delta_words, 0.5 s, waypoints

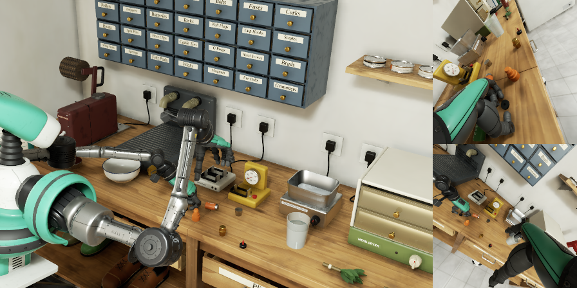R 3 688 1272, 0 100 0, 54 0 84, 96, tips 15 -12 123, 21 106 124, 4 106 125, -13 107 122, -28 104 102. L -79 1022 1569, 0 100 0, -98 0 19, 19, tips 17 -23 107, 17 -70 107, 6 -43 74, -10 -40 66, -21 -39 60. Camera 1018, 2 43 90, 100 -3 0

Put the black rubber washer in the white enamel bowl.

R right 0 L down 1 away 1 tipaway 0 close 8t500495500i501507500m500500501l500500500
